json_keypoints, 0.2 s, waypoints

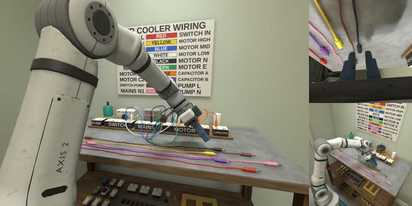R 515 -269 50, 0 -63 -77, 100 -1 0, 17. Camera -55 -208 248, 97 22 -14, 22 -97 0
{"arm": {"points": [515.4, -193.2, 142.3, 496.5, -269.2, 49.6, 533.3, -269.5, 49.6]}}

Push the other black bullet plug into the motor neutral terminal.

{"arm": {"points": [515.0, -209.6, 132.1, 495.9, -286.8, 40.3, 532.7, -287.1, 40.3]}}
